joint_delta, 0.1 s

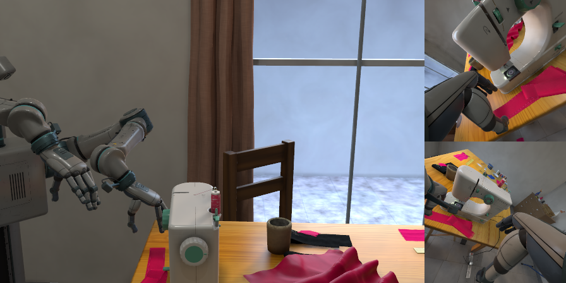R joints 158 -1 24 75 11 -56 8, 599 0 1029, 0 0 -100, 88 48 0, 93, tips 15 -10 122, 21 103 119, 4 105 123, -13 105 119, -28 101 98. L joints 129 47 61 106 -65 -112 140, 559 229 872, 0 0 -100, -64 -77 0, 61, tips 15 -11 122, 21 -85 123, 4 -89 123, -12 -89 120, -28 -90 104. Torso joints 612. Camera 1686 -515 1488, -73 63 -26, 66 75 0

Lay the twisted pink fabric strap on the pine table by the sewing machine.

L483485489491484519512492t500491499i500505500m500503500r500500500l500501501
